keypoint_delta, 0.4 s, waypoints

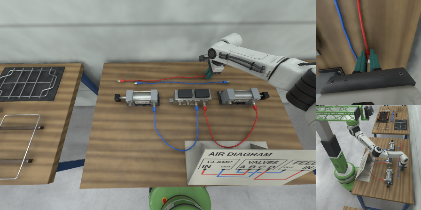R 314 597 430, 0 100 0, -5 0 100, 14. Base. Head 0 69. Camera 1479, 0 93 36, 100 0 0

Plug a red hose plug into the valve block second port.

R483410485502500513499501486
